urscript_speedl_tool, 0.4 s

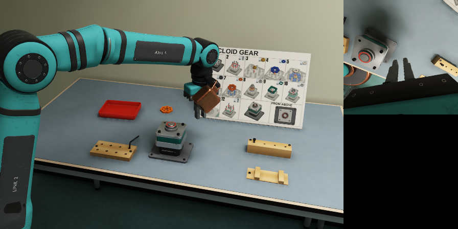R 96 606 1073, 0 100 0, 89 0 45, 15. Camera 749, 0 49 87, 100 1 0

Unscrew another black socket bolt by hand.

speedl(in_tool([0.031, -0.058, 0.007, 0.00, 0.00, 0.70]), a=5)
rq_move(220)
